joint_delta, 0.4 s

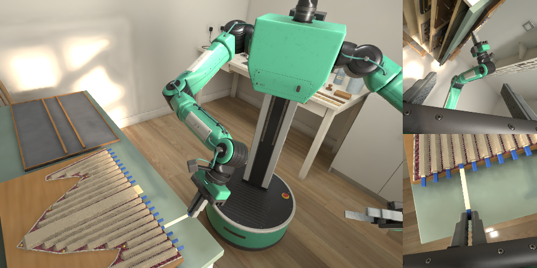R joints 65 13 -73 74 34 -91 86, 740 -72 56, 43 -25 -87, -51 -86 0, 7. L joints 24 65 -40 89 -21 60 -158, 566 337 127, 26 -96 -8, 57 8 82, 110. Torso joints 655. Base. Camera 1128 102 628, -75 -33 -57, -46 89 8

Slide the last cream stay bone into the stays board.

R506496505465502519479493 B500500500
